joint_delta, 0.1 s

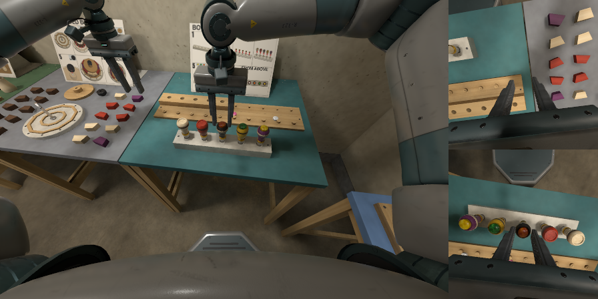R joints 110 17 -95 109 -72 85 -82, 497 6 128, 0 0 -100, 13 99 0, 38. L joints 102 47 -86 87 -83 102 -146, 653 340 152, 0 0 -100, 13 99 0, 42. Torso joints 580. Base. Camera 130 1 471, 59 0 -80, 0 -100 0

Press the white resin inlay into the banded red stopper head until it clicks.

R509508509496508513476500 B500500500
